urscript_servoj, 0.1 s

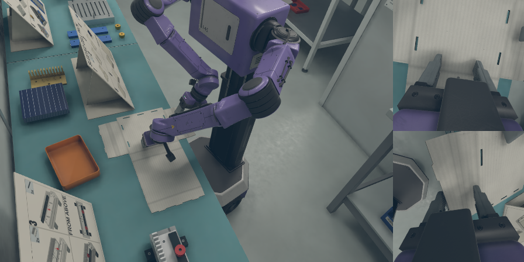R joints 98 -18 50 111 -91 -86 88, 296 47 860, 45 -12 -88, 86 -22 47, 59. L joints 97 34 46 94 -34 -41 -68, 464 92 870, -12 -49 -86, -97 24 0, 66. Torso joints 836. Base. Camera 877 742 1820, -46 -47 -75, -79 61 10
servoj([1.7094, -0.3098, 0.8794, 1.9437, -1.5864, -1.4933, 1.5299]) # right
rq_move(95) # right
servoj([1.7013, 0.5890, 0.7968, 1.6409, -0.5972, -0.7158, -1.1901]) # left
rq_move(75) # left
set_torso([0.836])
set_base([0.000, 0.000, 0.0000])

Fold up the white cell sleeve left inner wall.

servoj([1.7102, -0.2520, 0.9149, 1.9577, -1.5723, -1.4997, 1.4755]) # right
servoj([1.6893, 0.5848, 0.7950, 1.6335, -0.6023, -0.7085, -1.1959]) # left
rq_move(76) # left
set_torso([0.835])
set_base([0.000, 0.000, -0.0002])
